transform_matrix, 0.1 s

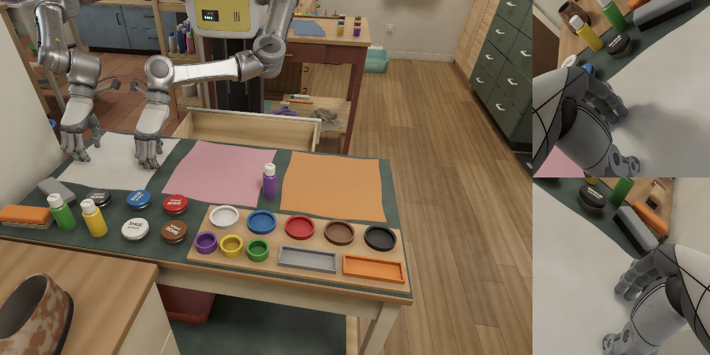R 776 -240 817, 0 0 -100, 100 -2 0, 53, tips 13 16 134, 25 85 135, 7 86 136, -11 86 131. L 779 -50 817, 0 0 -100, -100 2 0, 53, tips 13 -16 134, 25 -86 135, 6 -85 135, -11 -86 131. Base. Camera 1505 383 1376, -77 -12 -63, -15 99 0
right matrix: 0.016 1.000 0.004 0.776 1.000 -0.016 -0.001 -0.240 -0.001 0.004 -1.000 0.817; gripper: 0.053; thumb: 0.013 0.016 0.134; index: 0.025 0.085 0.135; middle: 0.007 0.086 0.136; ring: -0.011 0.086 0.131
left matrix: -0.017 -1.000 0.000 0.779 -1.000 0.017 -0.001 -0.050 0.001 0.000 -1.000 0.817; gripper: 0.053; thumb: 0.013 -0.016 0.134; index: 0.025 -0.086 0.135; middle: 0.006 -0.085 0.135; ring: -0.011 -0.086 0.131
base: 0.000 0.000 0.000

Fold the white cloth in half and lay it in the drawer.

right matrix: 0.015 1.000 0.005 0.775 1.000 -0.015 -0.001 -0.240 -0.001 0.005 -1.000 0.816; middle: 0.007 0.085 0.135; ring: -0.011 0.085 0.131
left matrix: -0.018 -1.000 0.001 0.780 -1.000 0.018 -0.001 -0.050 0.001 -0.001 -1.000 0.816; index: 0.025 -0.086 0.136; middle: 0.006 -0.086 0.135; ring: -0.011 -0.087 0.131
